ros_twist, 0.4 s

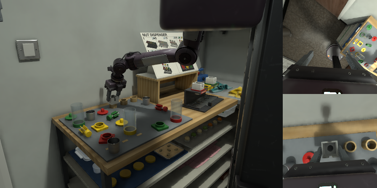R 540 -433 68, 34 -18 -92, -48 -88 0, 51. L 520 202 458, 0 0 -100, 0 -100 0, 110. Base. Camera 27 487 411, 33 -90 -30, -94 -34 -1

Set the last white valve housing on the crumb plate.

right_twist: {linear: {x: 0.000, y: 0.000, z: 0.033}, angular: {x: 0.00, y: 0.00, z: 0.00}}
right_gripper: {position: 0.040}
left_twist: {linear: {x: 0.000, y: 0.000, z: 0.000}, angular: {x: 0.00, y: 0.00, z: 0.00}}
left_gripper: {position: 0.110}
cmd_vel: {linear: {x: 0.000, y: 0.000}, angular: {z: 0.000}}
